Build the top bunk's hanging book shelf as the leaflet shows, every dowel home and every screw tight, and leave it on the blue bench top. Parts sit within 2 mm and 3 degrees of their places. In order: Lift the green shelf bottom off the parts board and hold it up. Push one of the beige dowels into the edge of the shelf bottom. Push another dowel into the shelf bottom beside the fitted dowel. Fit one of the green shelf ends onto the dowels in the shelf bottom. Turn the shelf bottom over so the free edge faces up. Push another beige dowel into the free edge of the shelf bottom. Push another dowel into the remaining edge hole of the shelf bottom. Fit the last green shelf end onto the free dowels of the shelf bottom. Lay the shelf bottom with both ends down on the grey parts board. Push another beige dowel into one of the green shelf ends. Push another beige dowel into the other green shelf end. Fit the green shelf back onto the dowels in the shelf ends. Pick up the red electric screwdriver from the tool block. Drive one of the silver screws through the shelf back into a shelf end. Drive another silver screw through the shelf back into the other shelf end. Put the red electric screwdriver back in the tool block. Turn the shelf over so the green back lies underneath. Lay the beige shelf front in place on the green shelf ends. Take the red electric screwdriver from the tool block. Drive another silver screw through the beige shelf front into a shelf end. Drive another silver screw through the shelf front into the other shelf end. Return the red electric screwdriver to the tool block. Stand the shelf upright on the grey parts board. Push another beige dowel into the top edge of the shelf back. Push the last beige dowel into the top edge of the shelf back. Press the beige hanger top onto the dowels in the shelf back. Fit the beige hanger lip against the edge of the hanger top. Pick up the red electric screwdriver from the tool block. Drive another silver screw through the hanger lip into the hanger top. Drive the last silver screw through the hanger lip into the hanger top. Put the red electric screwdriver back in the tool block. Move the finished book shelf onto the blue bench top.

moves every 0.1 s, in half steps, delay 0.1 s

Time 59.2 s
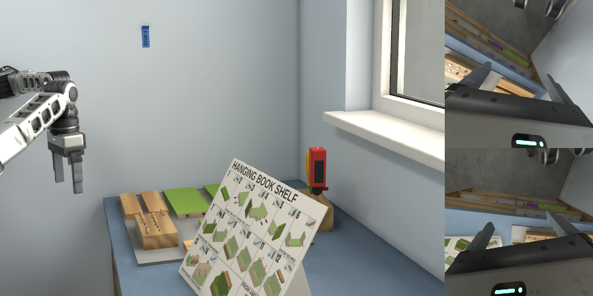C513 R409602601500600500444500583110e382571539 L387603677500600499444501583110e335554727

hold
R497500508501506499500
R489498521502514496500
R480494537502524493500
R472494553500532492500e552540550
R468492562500538489500e554518556
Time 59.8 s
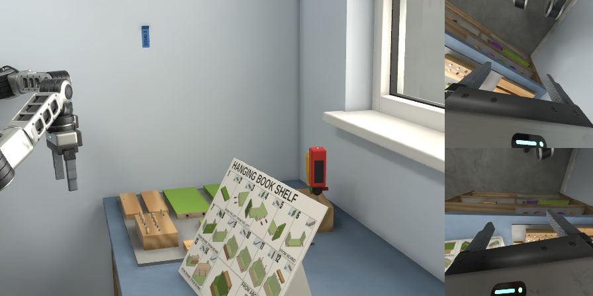C513 R405601609505600501459501591110e389577545 L387603677500600499444501583110e335554727

R466492564502540487500e550498557
R463492564502542487500e549480559
R462492571503548489500e552468574
R457490577503552486500e554460594 Le499498501
R457490575503550486500e547456601
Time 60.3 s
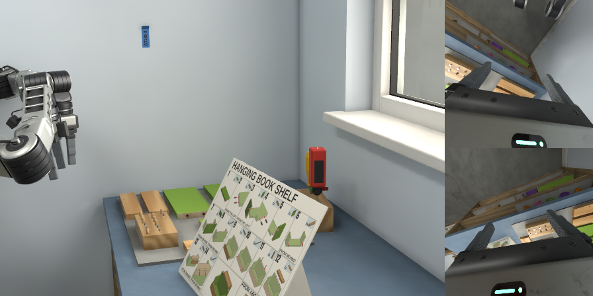C513 R395598628517598497500503600110e403572565 L387603677500600499444501583110e335554727

R463492566503544489500e533454595
R472494550503534492500e518456570
R482496533503524494500e507462546
R489496518503512497500e502478523
Re500492506
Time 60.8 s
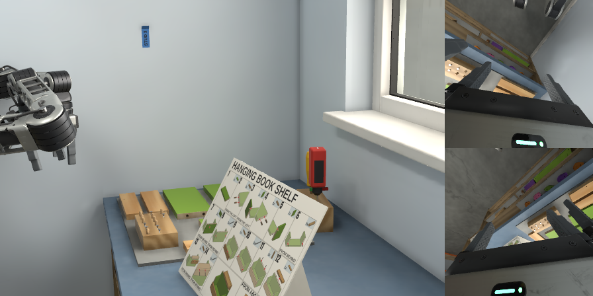C513 R388597640524597493527500596110e408561582 L387603677500600499444501583110e335554727

hold
R501500499500500500500
R500500500
B500500496
B500500488
B500500478
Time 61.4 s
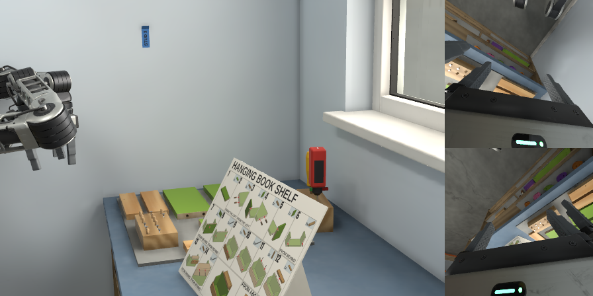C513 R388597639524597493528500596110e407561580 L387603676500600499444501583110e337554727

B500500469
B500500460
R500500497 L500500497 B500500451
B500500443
B500500436
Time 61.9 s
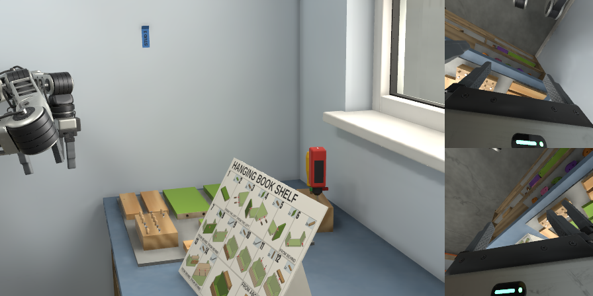C513 R387597625522597490542500591110e396561562 L392604662500600499457501590110e351554719

B500500431
B500500426
B500500423
B500500420
B500500419
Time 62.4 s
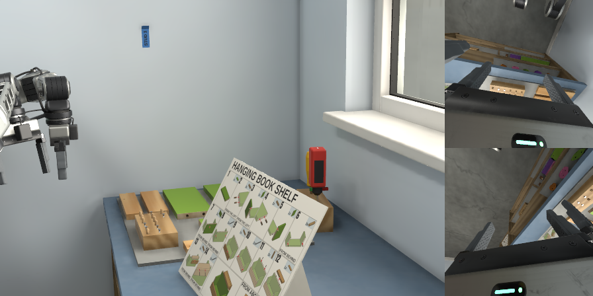C513 R381597600519597484564500576110e372561537 L395603635500600499483501599110e371554700

R500500500500502500500 B500500419
B500500421
B500500423
B500500427
B500500432
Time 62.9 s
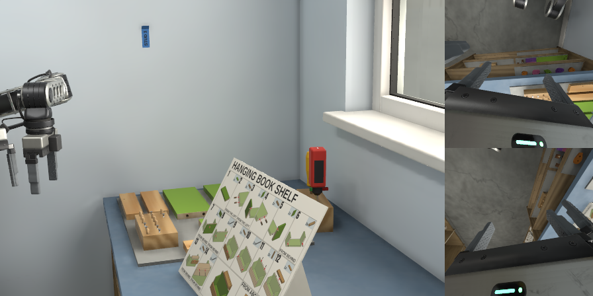C513 R366597576513597479585500553110e339561519 L390603605500600499513501599110e386554675

B500500438
B500500445
B500500452
B500500461
B500500470
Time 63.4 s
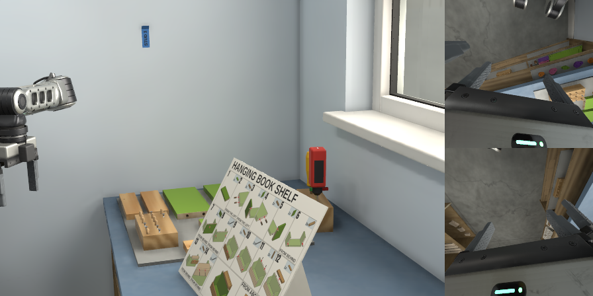C513 R352597563509597477594500534110e315561512 L382603586499600499533501594110e392554656

R501500501 L501500501 B500500480
B500500490
R501500501500498500500 L501500501 B503500497
B512500500
B525500500
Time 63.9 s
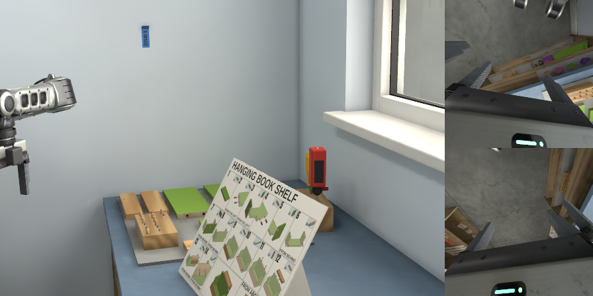C513 R349597560508597477595500530110e312561511 L380603581500600499538501592110e394554652

B538500500
B548500499
B555500499
B560500499
B564500499
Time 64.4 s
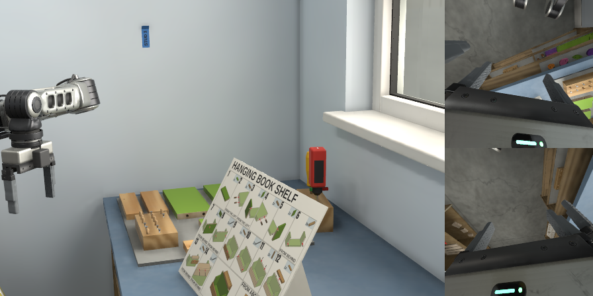C513 R371597551508597477595500530110e336561501 L401603572499600499538501592110e419554641

B565500499
B562500500
R500500500 B557500500
B550500499
B542500499
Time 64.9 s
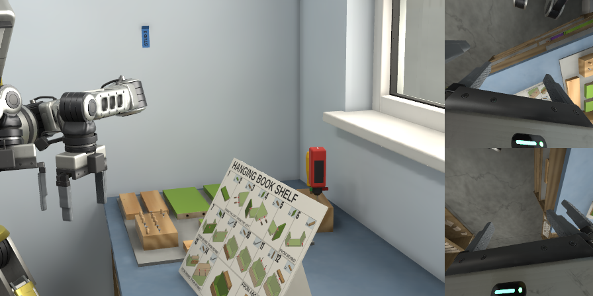C513 R402597538507597477595500530110e366561488 L432604559499600499538501592110e448554629

B531500500
B519500500
hold
B500500504
B499500510
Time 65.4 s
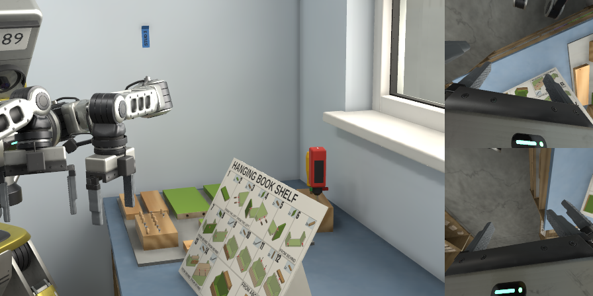C513 R412597533507597477595500530110e375561485 L443604554499600499539501592110e457554625

B500500518
B501500525
L501500501 B501500532
R501500501 B500500538
B500500544
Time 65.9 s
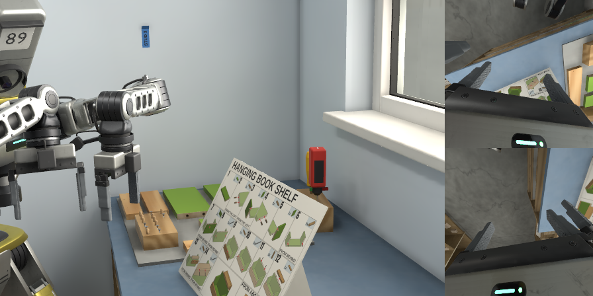C513 R419597538509597478592500538110e387561487 L448603562499600499530501595110e455554636

B500500550
B500500555
L501500501 B500500561
B500500566
B500500570
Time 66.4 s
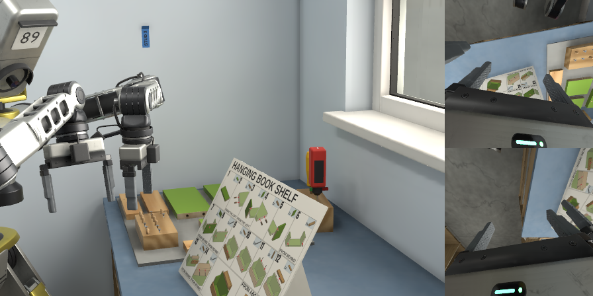C513 R432597552514597480583500556110e413561496 L455603581500600499510501599110e447554656

B500500573
B500500577
B500500580
B500500582
B500500583
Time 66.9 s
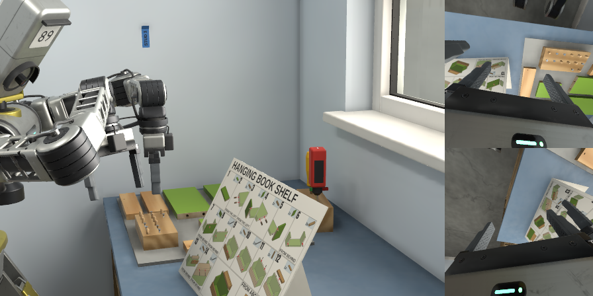C513 R446597575519597485563500577110e443561517 L460603610500600499481501598110e430554679

B500500584
B500500585
B500500585
B500500584
B500500582
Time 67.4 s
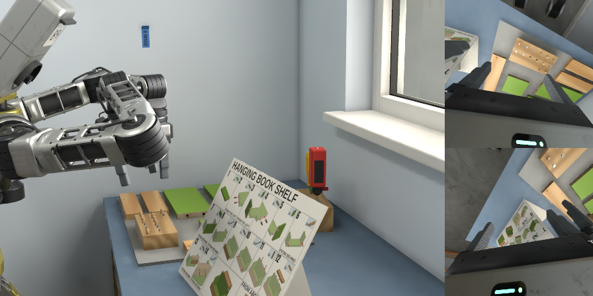C513 R452597605523597491536500593110e468561548 L454603642500600499452501587110e405554698

B500500580
B500500578
B500500575
B500500571
B500500567
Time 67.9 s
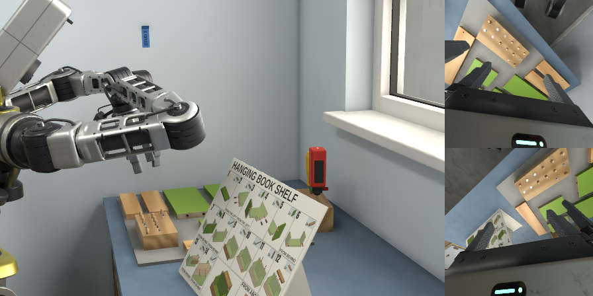C513 R450597632524597498507500600110e481561582 L441603669501600499428501570110e377554708

B500500563
B500500557
B500500552
B500500546
B500500540
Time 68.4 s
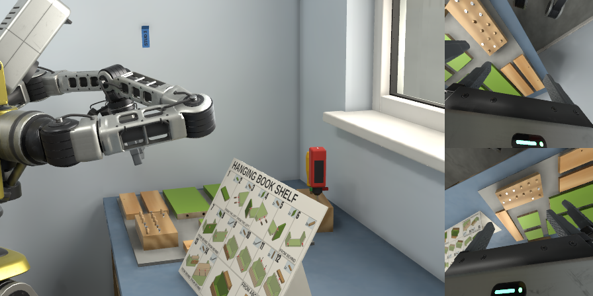C513 R443597651524597504485500599110e485561608 L426603685501600499415501552110e356554710

B500500533
L501500499 B500500527
B500500520
B500500513
R501500499 L501500499
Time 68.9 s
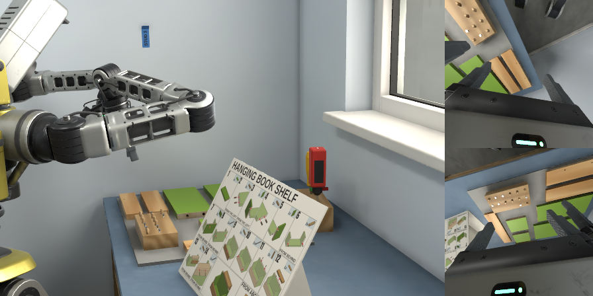C513 R438597660524597506475500597110e484561620 L418603692501600499410501543110e347554709

hold
hold
hold
hold
R501474501501506501500e498472491
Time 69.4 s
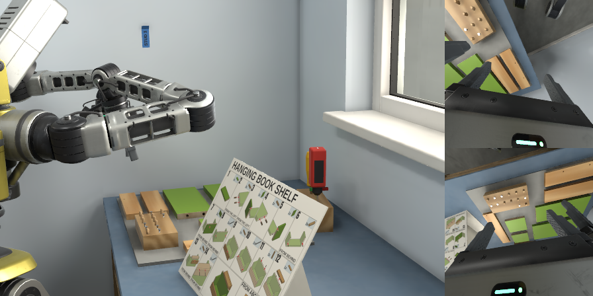C513 R438597660524597506474500597110e484561620 L418603692501600499410501543110e348554709

R504444504501514504500e492444486
R505418509501520504500e487424480
R504402510503522506500e480418478
R504394510503524506500e474416475
R507394510501526507500e467416473
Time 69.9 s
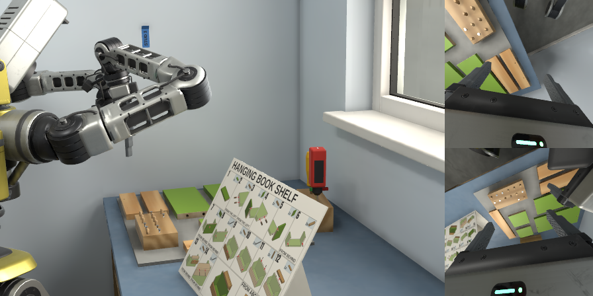C513 R439575662520598504492497600110e480542615 L418603692501600499410501543110e348554709

R509396513501526507500e461420473
R512398519503526506500e457426477
R523410536503528506500e452432490
R536428554503532506500e452442506
R549456571503530506500e462466530
